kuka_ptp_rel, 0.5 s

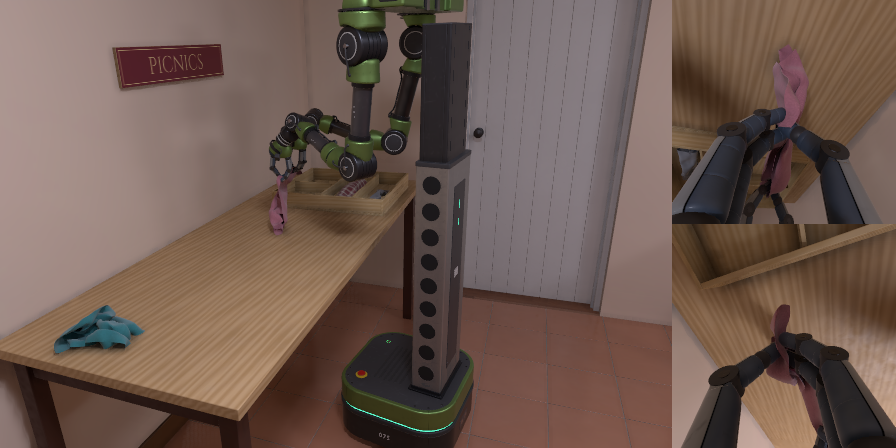R joints -19 6 105 -12 -66 -159, 565 -74 214, 11 7 -99, -99 1 -11, 0, tips 0 -9 145, 12 3 146, -12 2 148. L joints -20 -1 115 -22 -74 -138, 514 95 225, 13 -12 -98, 93 36 8, 0, tips 0 2 145, 12 -5 147, -12 0 147. Torso joints 788. Base. Camera -659 1671 726, 48 -81 -34, -87 -50 -3

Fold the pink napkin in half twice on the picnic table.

R: PTP_REL {A1 1.17, A2 2.87, A3 8.67, A4 -0.17, A5 -10.54, A6 -1.13}
L: PTP_REL {A1 2.75, A2 5.53, A3 4.81, A4 1.04, A5 -8.60, A6 -3.67}
